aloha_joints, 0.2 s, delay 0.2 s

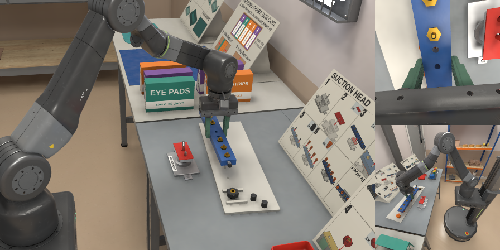R joints -28 48 68 0 63 -58, 614 221 92, 1 0 -100, -100 6 -1, 44. Torso joints 476. Base. Camera 226 -861 809, 22 83 -52, 97 -24 4
[-0.490, 0.843, 1.185, -0.005, 1.106, -1.017, 0.40, 0.476, 0.000, 0.000, 0.000]

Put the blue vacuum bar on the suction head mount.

[-0.539, 0.659, 1.443, -0.003, 1.038, -1.008, 0.31, 0.476, 0.000, 0.000, 0.000]
